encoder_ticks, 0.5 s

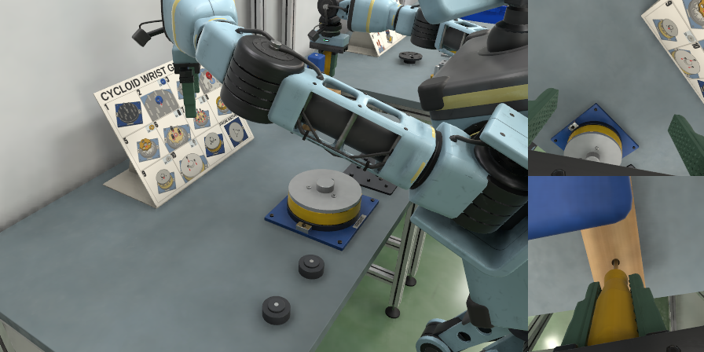R joints 114 40 -86 40 -92 93 86, 636 -470 146, 1 1 -100, 100 7 1, 27. L joints 134 20 -100 54 -72 100 71, 618 189 300, 0 0 -100, 60 -80 0, 110. Torso joints 443. Base. Camera 12 855 688, 46 -70 -54, -84 -54 0
3340,2500,1064,2501,998,3105,3030,27,3575,2271,911,2665,1233,3185,2858,110,443,0,0,2048

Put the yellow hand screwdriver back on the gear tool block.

3325,2503,1064,2508,996,3090,3034,0,3575,2271,911,2665,1233,3185,2858,110,443,0,0,2048
